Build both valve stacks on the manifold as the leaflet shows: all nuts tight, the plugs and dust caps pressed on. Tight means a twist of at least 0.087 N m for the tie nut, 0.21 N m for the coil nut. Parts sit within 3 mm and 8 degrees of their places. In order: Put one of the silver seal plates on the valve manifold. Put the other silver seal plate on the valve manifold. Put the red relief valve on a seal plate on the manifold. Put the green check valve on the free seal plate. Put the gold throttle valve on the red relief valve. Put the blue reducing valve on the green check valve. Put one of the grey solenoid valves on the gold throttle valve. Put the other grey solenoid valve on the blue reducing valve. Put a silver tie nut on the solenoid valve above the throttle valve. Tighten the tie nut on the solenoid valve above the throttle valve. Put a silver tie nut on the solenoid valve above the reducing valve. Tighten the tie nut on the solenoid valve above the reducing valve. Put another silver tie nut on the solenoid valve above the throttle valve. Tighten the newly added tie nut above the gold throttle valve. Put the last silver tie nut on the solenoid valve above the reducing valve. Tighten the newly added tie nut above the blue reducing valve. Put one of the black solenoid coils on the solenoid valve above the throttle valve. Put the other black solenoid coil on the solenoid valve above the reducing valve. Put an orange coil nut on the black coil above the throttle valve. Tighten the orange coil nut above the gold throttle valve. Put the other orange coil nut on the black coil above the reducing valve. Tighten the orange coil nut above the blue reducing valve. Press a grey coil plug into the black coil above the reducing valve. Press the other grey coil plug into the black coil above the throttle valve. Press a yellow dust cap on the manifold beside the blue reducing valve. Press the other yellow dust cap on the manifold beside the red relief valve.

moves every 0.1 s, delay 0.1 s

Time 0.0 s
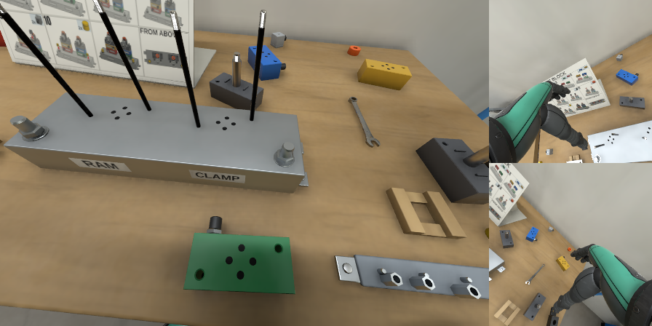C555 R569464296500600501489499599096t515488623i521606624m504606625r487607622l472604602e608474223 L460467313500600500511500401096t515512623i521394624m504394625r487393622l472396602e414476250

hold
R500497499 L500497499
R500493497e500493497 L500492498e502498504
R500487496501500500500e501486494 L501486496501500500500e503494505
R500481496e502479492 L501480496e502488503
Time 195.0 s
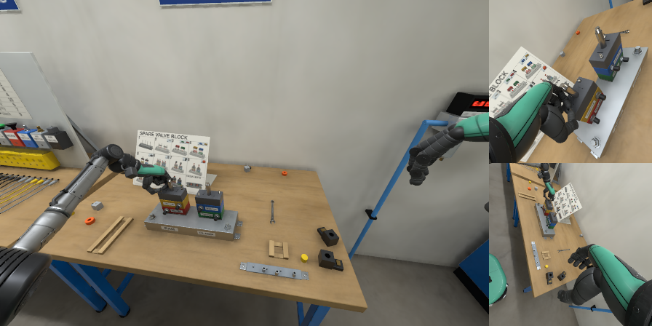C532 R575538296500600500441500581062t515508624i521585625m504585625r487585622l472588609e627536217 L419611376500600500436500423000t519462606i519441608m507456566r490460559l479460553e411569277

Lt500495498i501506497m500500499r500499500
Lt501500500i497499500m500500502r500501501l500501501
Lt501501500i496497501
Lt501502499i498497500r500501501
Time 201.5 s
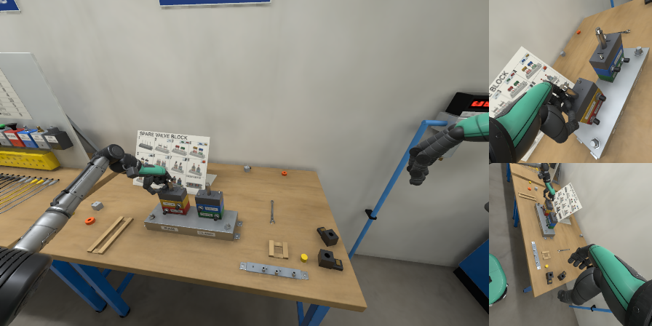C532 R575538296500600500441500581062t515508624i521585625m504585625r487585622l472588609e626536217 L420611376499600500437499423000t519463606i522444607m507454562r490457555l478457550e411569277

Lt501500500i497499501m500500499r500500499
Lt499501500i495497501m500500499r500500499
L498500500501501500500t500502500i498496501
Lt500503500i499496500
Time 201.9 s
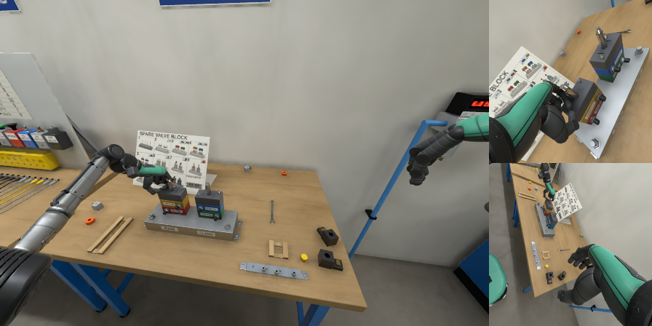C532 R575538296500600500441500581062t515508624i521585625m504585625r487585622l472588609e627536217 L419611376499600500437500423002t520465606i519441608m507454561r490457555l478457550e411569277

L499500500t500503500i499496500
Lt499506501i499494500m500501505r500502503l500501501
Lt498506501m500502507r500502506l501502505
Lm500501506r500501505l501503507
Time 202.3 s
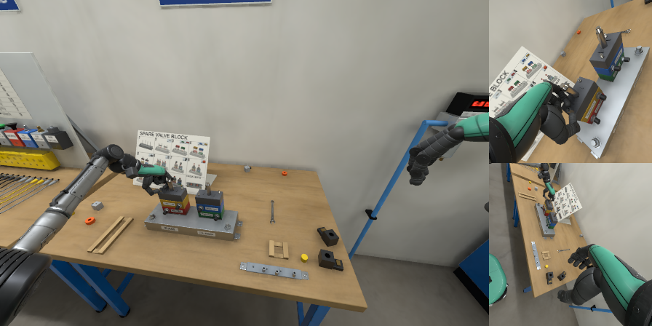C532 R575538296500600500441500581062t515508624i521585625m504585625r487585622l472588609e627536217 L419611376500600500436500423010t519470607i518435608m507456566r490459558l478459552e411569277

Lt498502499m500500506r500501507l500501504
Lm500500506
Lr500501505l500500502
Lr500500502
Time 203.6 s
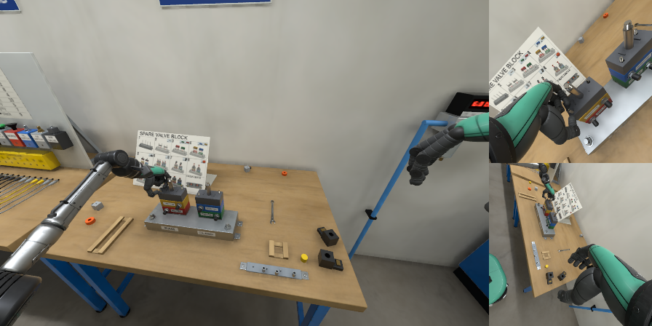C532 R575538296500600500441500581062t515508624i521585625m504585625r487585622l472588609e627536217 L419611376500600499475499403012t517472606i518434608m507456574r490460566l479461559e408576271

L500500500500475500500
L500500500500481500500e499503497
L500500500500488500500
L499500500500493500500t500496500i500505500
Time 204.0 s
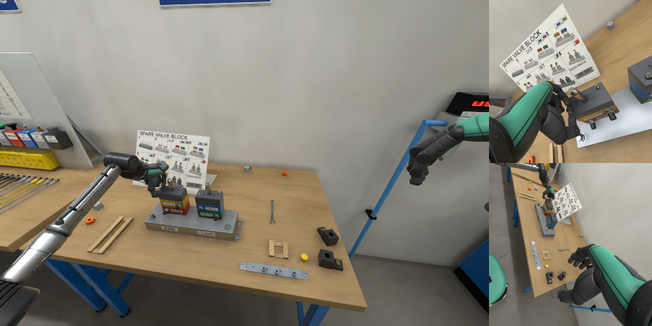C532 R575538296500600500441500581062t515508624i521585625m504585625r487585622l472588609e627536217 L419611376500600500503500400012t517472606i518434608m507456574r490460566l479461559e407577269

hold
L501500499t500496500i501505500
Lt500497500i501505500m499500501
Li501505500
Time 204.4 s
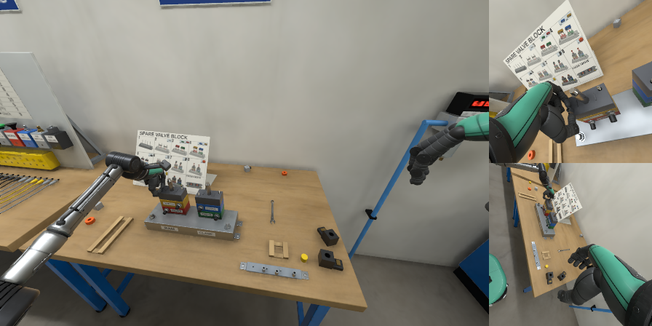C532 R575538296500600500441500581062t515508624i521585625m504585625r487585622l472588609e627536217 L419611376500600500506500400005t517468606i518440608m507456574r490460566l479461559e407578269

Lt500498500i500505500
Lt500498500i500500499
Lt500497500i500499499
Lt500497500
Lt500497500
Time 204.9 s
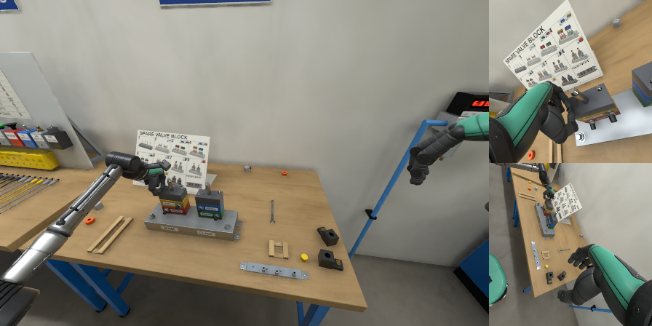C532 R575538296500600500441500580062t515508624i521585625m504585625r487585622l472588609e627536217 L419611376500600500506500400001t517465606i519441608m506456574r490460566l479461559e407578269

Lt500499499i500503499
Lt501491494i502511494m500500497r500500498l500499498
Lt502484490i503517490r500500497l501500497
Lt503482489i504518488m500500497l501499497
Li504518488m500500497r500500497l501499497
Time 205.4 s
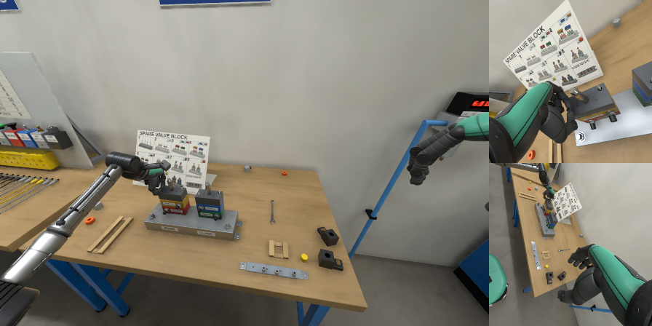C532 R575538296500600500441500581062t515508624i521585625m504585625r487585622l472588609e627536217 L419611376500600500506500400000t518463605i519442608m506456572r490460563l479461557e407578269

Li504519488m501500497r500500497
Lm500500497l500500498
Lt503484490i504517489m500500497r500500497l500500498
Lt502485491i503516490m500500497l500500498
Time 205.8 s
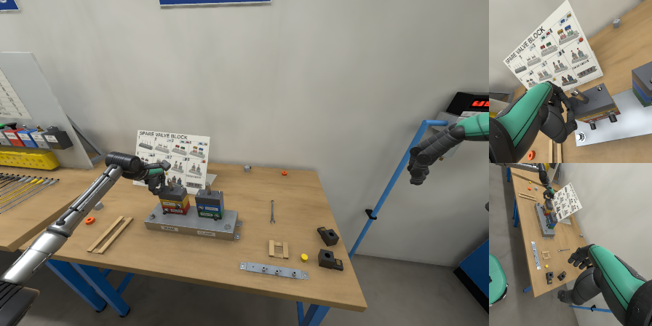C532 R575538296500600500441500581062t515508624i521585625m504585625r487585622l472588609e627536217 L419611376500600500506500400000t517463606i518442608m506456568r491460560l479460554e407578269

Lt502490494i503512493m500500497r500499497l500499498
Lt502493496i502509495m500500497l500499498
L501500500500504500500t501491495i500511493m500500497r499499498
L501500500500511500500t501489494i497512492m500499498r499499499l500499499
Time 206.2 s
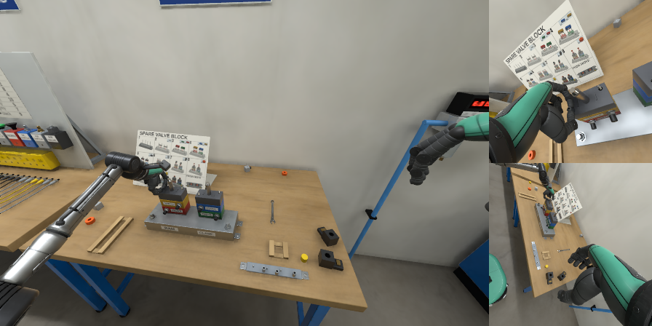C532 R575538296500600500441500581062t515508624i521585625m504585625r487585622l472588609e627536217 L419611376500600500505500400000t518463606i523443608m506456564r491459557l479459552e407578269

L500499500500516500500t502488493
L500499500500517500500t502486492i500515490r500498499
L500499500500517500500
L500500500500518500500t502485491
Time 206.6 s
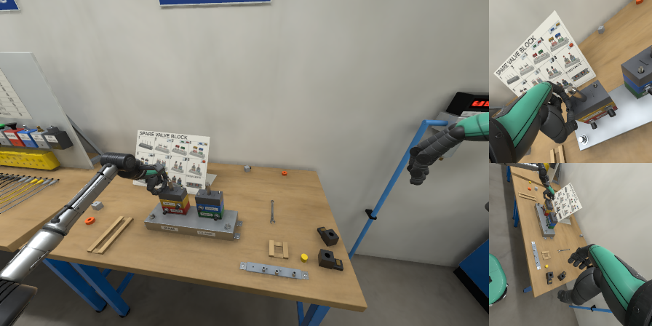C532 R575538296500600500441500581062t515508624i521585625m504585625r487585622l472588609e627536217 L419611376500600500487500401000t518463606i519442608m506455563r490458556l478458551e407576270

L500500500500518500500t502484490i503517489
L500500500500517500500t502482489i503518488
L500500500500517500500t502481488i504519487
L501500499500518500500i504520485
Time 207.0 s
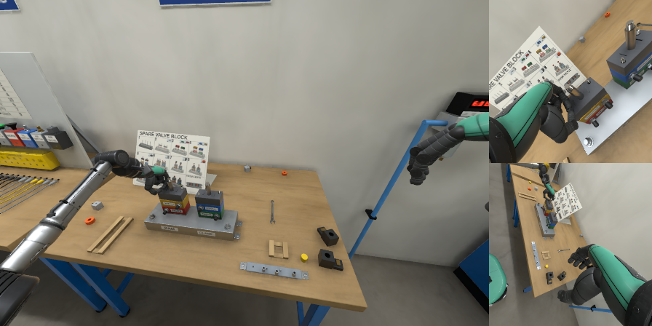C532 R575538296500600500441500581062t515508624i521585625m504585625r487585622l472588609e627536217 L419611376500600500460500408000t519463606i519442609m506455563r490457556l478458551e408573273

L501500499501515500500t501480487
L501500499500511500500
L501500499500507500500
L501500499500506500500
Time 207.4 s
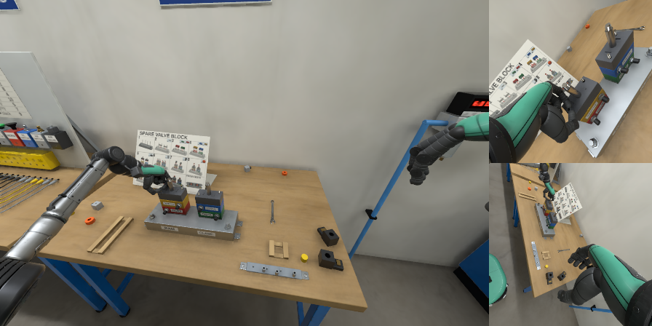C532 R575538296500600500441500581062t515508624i521585625m504585625r487585622l472588609e627536217 L419611376500600500443500418000t521463606i518442609m506455563r490457556l478458551e409570275

L501500499500506500500
L501500499500506500500
L501500499500505500500
hold
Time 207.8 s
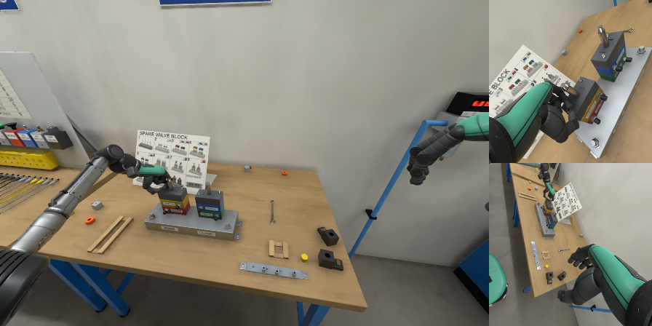C532 R575538296500600500441500581062t515508624i521585625m504585625r487585622l472588609e627536217 L419611376500600500437500423000t521463606i518442609m506455563r490457556l478458551e410569277

hold
Lt499485491i503516489
Lt499495497i501506497
Lt500501500i500499500
Lt500501500
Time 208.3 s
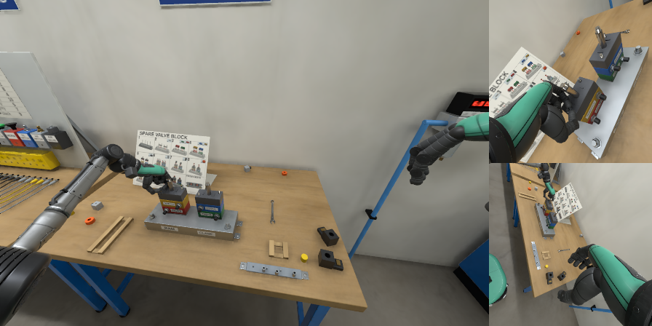C532 R575538296500600500441500581062t515508624i521585625m504585625r487585622l472588609e627536217 L419611376500600500436500424000t520464606i519442609m506455563r490457556l478458551e411569277

Lt501502500i500498500
Lt500503501i499497500
Lt500506500i499493500m500500502r500501501l500501501
L500499500t498507501i499492499m500501505r500501502l500500503
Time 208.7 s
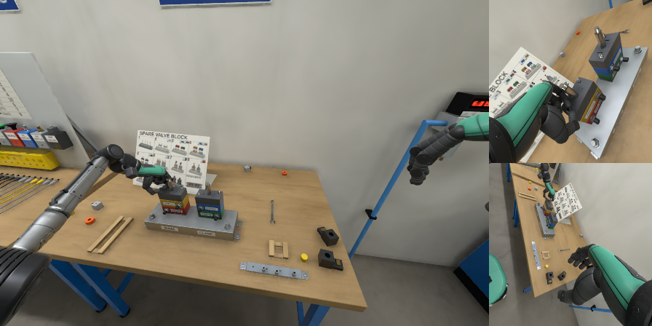C532 R575538296500600500441500581062t515508624i521585625m504585625r487585622l472588609e627536217 L419611376500600500436500423004t521466607i518439609m506455563r490457556l478458551e411569277

Lm500500506r500502506l501502505
Lt498503500i500498500m500500506r500501504l500501503
Lt498501499i500501500m500500506r500501507l501502505
Lm500501505
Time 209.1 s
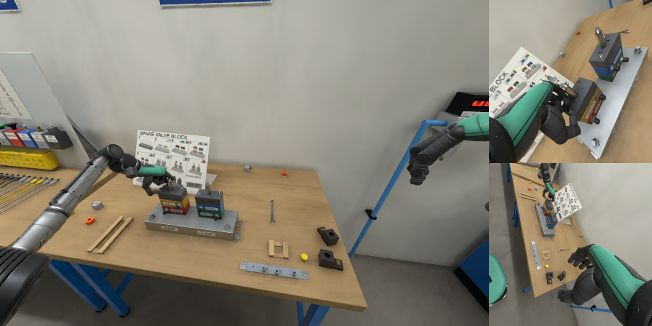C532 R575538296500600500441500581062t515508624i521585625m504585625r487585622l472588609e627536217 L419611376500600500436500423013t519472607i518433608m506456570r490459561l478460555e410569277

hold
Ll500500502
Ll500500501
L500500500500499500500
L500500500500494500500
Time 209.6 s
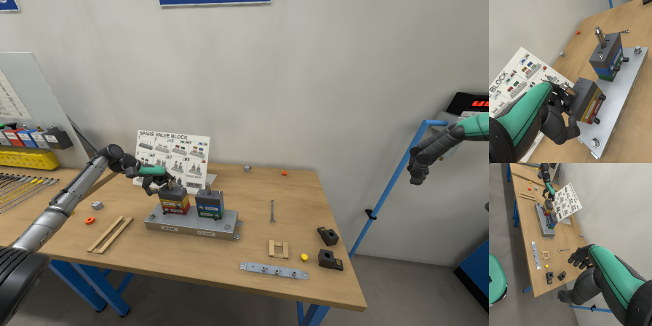C532 R575538296500600500441500581062t515508624i521585625m504585625r487585622l472588609e627536217 L419611376500600500436500423012t517472606i517434608m506457574r490459565l479461560e410569277

L499500500500488500500
L499500499500480500500
L499500499500474500500
L500500499499470500500
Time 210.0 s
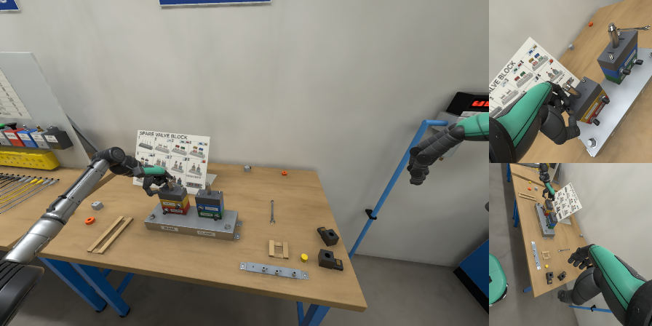C532 R575538296500600500441500581062t515508624i521585625m504585625r487585622l472588609e627536217 L419611376500600500458500409012t517472606i517434608m506457574r490459566l479461560e408574272

L500500500499468500500
L500500500500471500500
L500500500500477500500
L500500500500485500500
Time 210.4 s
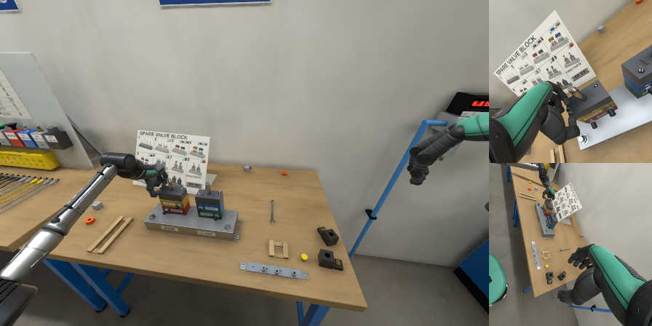C532 R575538296500600500441500581062t515508624i521585625m504585625r487585622l472588609e627536217 L419611376500600500497500400012t517472606i517434608m506457574r490459566l479461560e407577270

L500500500500491500500t500497500i500503500
L500500500500496500500t500495500i500505500
Li500505500
Li501505500
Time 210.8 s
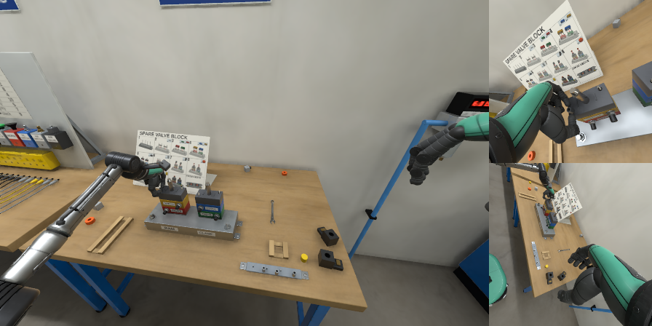C532 R575538296500600500441500580062t515508624i521585625m504585625r487585622l472588609e627536217 L419611376500600500505500400006t517468606i518438608m506457574r490459566l479461560e407578270

L500500499500500500500i501505500
Lt500499500i501505500
Lt500498500i500505500
Lt500497500i500500499
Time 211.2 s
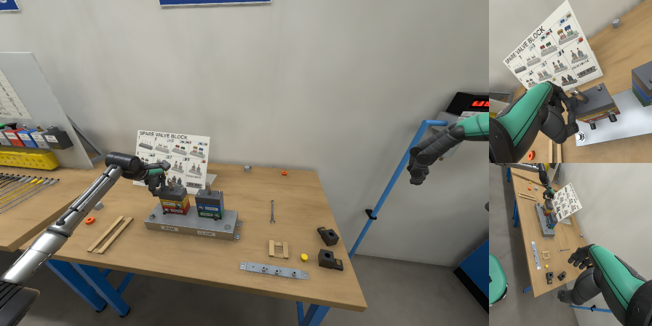C532 R575538296500600500441500580062t515508624i521585625m504585625r487585622l472588609e627536217 L419611376500600500505500400002t517466606i518442609m506457574r490459566l479461560e407578269

Lt500496500
hold
Lt500499498i500504498
Lt501492494i502512494m500500498r500500498l500500498
